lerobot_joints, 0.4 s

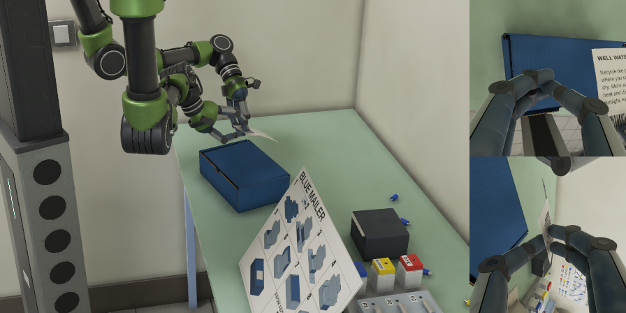R joints -51 -5 99 -25 -91 68, 454 -24 194, 83 -34 -44, 45 -4 89, 0, tips 0 -8 142, 12 9 144, -12 9 144. L joints -3 8 81 57 -90 87, 510 65 149, 1 -30 -96, -8 -95 29, 0, tips 0 0 142, 12 -1 145, -12 -2 144. Torso joints 808. Base. Camera -459 -1439 1043, 47 74 -48, 85 -53 0
{"right_j1.pos": -51.1, "right_j2.pos": -5.4, "right_j3.pos": 98.6, "right_j4.pos": -24.9, "right_j5.pos": -90.8, "right_j6.pos": 67.5, "right_grip.pos": 0, "right_thumb_x.pos": 0.0, "right_thumb_y.pos": -8.1, "right_thumb_z.pos": 142.1, "right_index_x.pos": 11.5, "right_index_y.pos": 8.7, "right_index_z.pos": 144.3, "right_middle_x.pos": -11.5, "right_middle_y.pos": 8.8, "right_middle_z.pos": 144.2, "left_j1.pos": -3.0, "left_j2.pos": 8.2, "left_j3.pos": 81.0, "left_j4.pos": 57.1, "left_j5.pos": -89.5, "left_j6.pos": 87.1, "left_grip.pos": 0, "left_thumb_x.pos": 0.0, "left_thumb_y.pos": 0.0, "left_thumb_z.pos": 141.7, "left_index_x.pos": 11.5, "left_index_y.pos": -1.4, "left_index_z.pos": 144.7, "left_middle_x.pos": -11.5, "left_middle_y.pos": -1.8, "left_middle_z.pos": 144.4, "t1.pos": 808.5, "forward.pos": 0.0, "left.pos": 0.0, "turn_left.pos": 0.0}

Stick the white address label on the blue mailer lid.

{"right_j1.pos": -50.7, "right_j2.pos": -3.6, "right_j3.pos": 91.2, "right_j4.pos": -18.6, "right_j5.pos": -90.6, "right_j6.pos": 70.5, "right_grip.pos": 0, "right_thumb_x.pos": 0.0, "right_thumb_y.pos": -7.7, "right_thumb_z.pos": 142.9, "right_index_x.pos": 11.5, "right_index_y.pos": 7.5, "right_index_z.pos": 144.2, "right_middle_x.pos": -11.5, "right_middle_y.pos": 7.7, "right_middle_z.pos": 144.1, "left_j1.pos": -4.0, "left_j2.pos": 8.5, "left_j3.pos": 80.5, "left_j4.pos": 57.6, "left_j5.pos": -88.8, "left_j6.pos": 87.3, "left_grip.pos": 0, "left_thumb_x.pos": 0.0, "left_thumb_y.pos": -17.8, "left_thumb_z.pos": 130.7, "left_index_x.pos": 11.5, "left_index_y.pos": 14.8, "left_index_z.pos": 135.3, "left_middle_x.pos": -11.5, "left_middle_y.pos": 13.9, "left_middle_z.pos": 135.9, "t1.pos": 808.5, "forward.pos": 0.0, "left.pos": 0.0, "turn_left.pos": 0.0}
